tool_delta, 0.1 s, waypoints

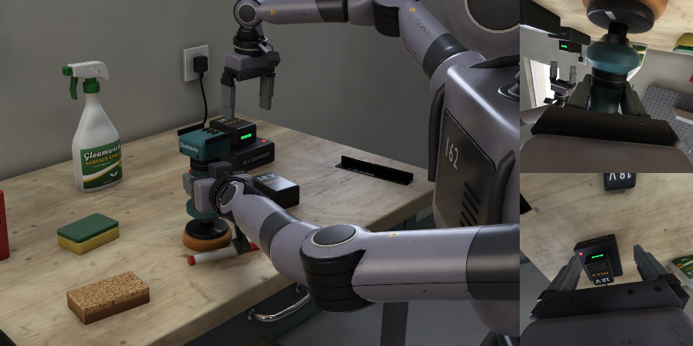R -26 461 1495, -4 100 5, -74 0 -67, 94. L -95 497 1186, -36 17 92, -93 -1 -37, 52. Camera 616, 0 38 93, 100 0 0

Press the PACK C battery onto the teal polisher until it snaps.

R560521505499515505500 L501500501500500500490
